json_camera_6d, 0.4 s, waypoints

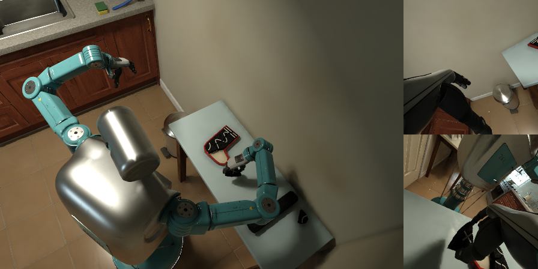R 150 178 1267, -6 51 86, -99 10 -12, 44, tips 15 7 124, 15 87 126, 6 45 62. L -356 -262 1214, -6 51 86, -57 68 -45, 96, tips 15 12 123, 21 -106 124, 4 -106 125. Base. Camera 2055, 6 -51 -86
{"right": {"position": [0.150, 0.178, 1.267], "rotation": [0.148, 0.852, -0.502, -0.987, 0.099, -0.123], "gripper": 0.044, "thumb": [0.015, 0.007, 0.124], "index": [0.015, 0.087, 0.126], "middle": [0.006, 0.045, 0.062]}, "left": {"position": [-0.356, -0.262, 1.214], "rotation": [0.816, 0.519, -0.254, -0.575, 0.682, -0.451], "gripper": 0.096, "thumb": [0.015, 0.012, 0.123], "index": [0.021, -0.106, 0.124], "middle": [0.004, -0.106, 0.125]}, "base": [0.000, 0.000, 0.000]}

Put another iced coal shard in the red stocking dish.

{"right": {"position": [0.138, 0.154, 1.279], "rotation": [-0.444, 0.755, -0.483, -0.894, -0.408, 0.185], "gripper": 0.029, "thumb": [0.016, 0.020, 0.124], "index": [0.016, 0.074, 0.125], "middle": [0.006, 0.045, 0.062]}, "left": {"position": [-0.356, -0.262, 1.214], "rotation": [0.816, 0.519, -0.254, -0.575, 0.683, -0.451], "gripper": 0.096, "thumb": [0.015, 0.012, 0.123], "index": [0.021, -0.106, 0.124], "middle": [0.004, -0.106, 0.125]}, "base": [0.000, 0.000, 0.000]}
